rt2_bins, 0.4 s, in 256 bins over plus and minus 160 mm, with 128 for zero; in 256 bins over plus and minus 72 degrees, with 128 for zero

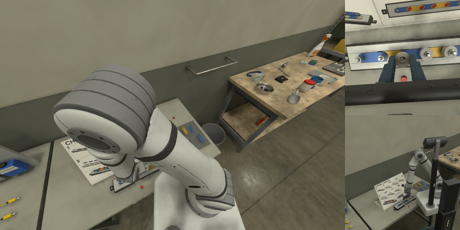R 195 328 940, 25 11 -96, 38 -92 0, 26. Base. Camera 0 144 1635, 64 -5 -77, -8 -100 0

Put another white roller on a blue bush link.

0 131 126 125 128 128 128 208 128 128 128
